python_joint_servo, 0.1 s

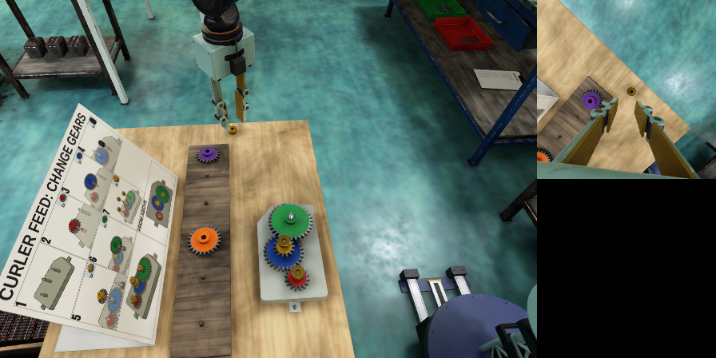R joints 33 59 63 0 58 21, 867 -552 90, 0 0 -100, -81 -58 0, 42. Torso joints 160. Base. Camera 808 171 719, -3 -62 -78, -100 6 -1
arm.servo_j([0.582, 1.026, 1.097, -0.005, 1.019, 0.372])
arm.gripper.move(0.042)
torso.move(0.160)
base.move(0.000, 0.000, 0.000)

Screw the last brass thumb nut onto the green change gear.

arm.servo_j([0.583, 1.027, 1.096, -0.005, 1.019, 0.358])
